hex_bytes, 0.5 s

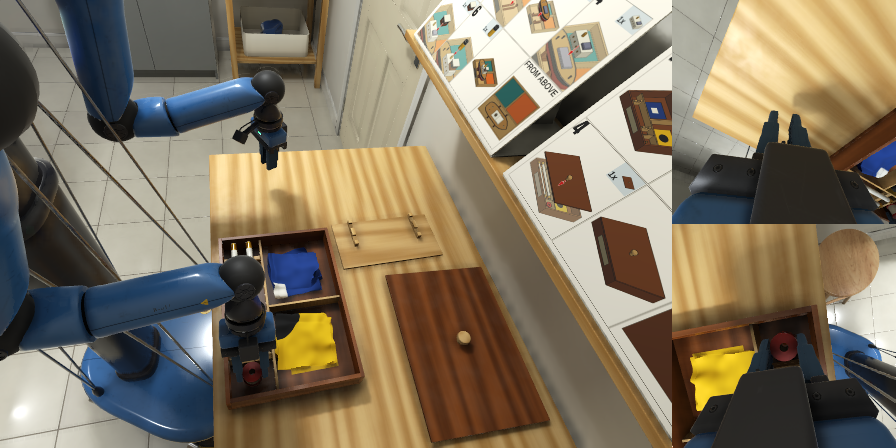R -63 761 214, 9 92 -38, -98 0 -21, 36. L -87 723 747, 0 100 0, 61 0 -79, 18. Base. Camera 1619, 10 79 61, 99 -13 0

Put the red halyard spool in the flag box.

7BC7FE8A7800800800FC9800800800800800800CEC800800800
